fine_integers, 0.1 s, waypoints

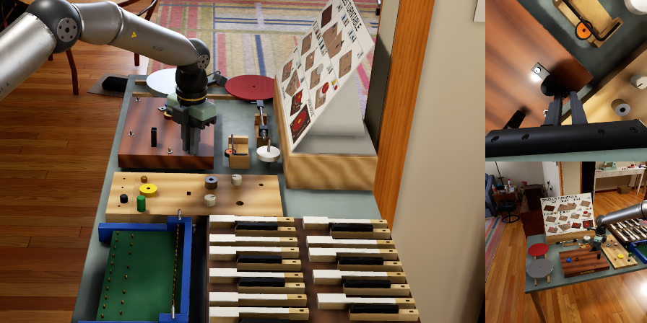R 515 481 826, 0 -1 -100, 75 -66 0, 13. Base. Camera 544 -995 1673, 5 86 -51, 100 -3 5
51459,48067,82620,28636,12848,-106,1255,0,0,0

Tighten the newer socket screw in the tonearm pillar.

51485,48057,82645,26537,16739,-86,1301,0,-36,1
